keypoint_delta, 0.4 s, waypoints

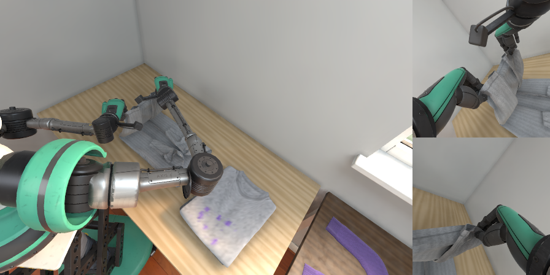R -142 654 743, -11 88 47, -22 -48 85, 0, tips 17 38 124, 22 51 126, 4 48 125, -12 47 122, -28 48 109. L -269 656 591, -5 88 48, 10 48 -87, 0, tips 15 -37 125, 22 -53 126, 1 -52 127, -13 -47 122, -28 -49 109. Base. Camera 887, 9 79 60, 99 -11 0

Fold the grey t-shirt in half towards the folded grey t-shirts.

R499500500502502496500497504t502531485i497479490m500492496r500500500l500501500 L499500500500497504501502496t504467485i497521490m504512493r500500500l500499500 B457437500
